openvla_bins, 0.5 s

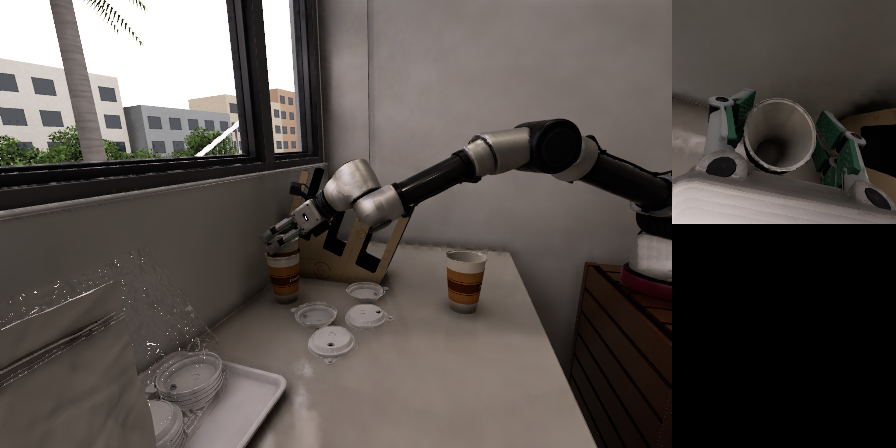R -139 35 772, -75 50 44, 37 -23 90, 80. Camera 375, -4 -97 -24

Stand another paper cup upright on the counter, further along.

128 125 127 128 128 128 170
